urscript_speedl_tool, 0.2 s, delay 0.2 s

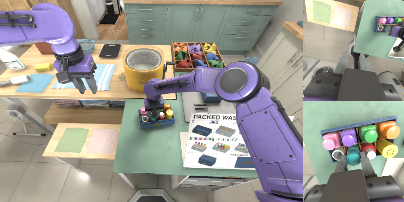R 12 640 407, 0 100 0, 98 0 18, 37. L -220 349 326, 0 100 0, 100 0 0, 31. Base. Head 0 52. Camera 742, 0 79 62, 100 0 0

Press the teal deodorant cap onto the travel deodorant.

speedl(in_tool([-0.001, 0.004, 0.017, 0.00, 0.00, 0.00]), a=5) # right
rq_move(181) # right
speedl(in_tool([0.000, 0.000, 0.000, 0.00, 0.00, 0.00]), a=5) # left
rq_move(171) # left
set_base([0.000, 0.000, 0.00])
set_head([0.00, 0.00])
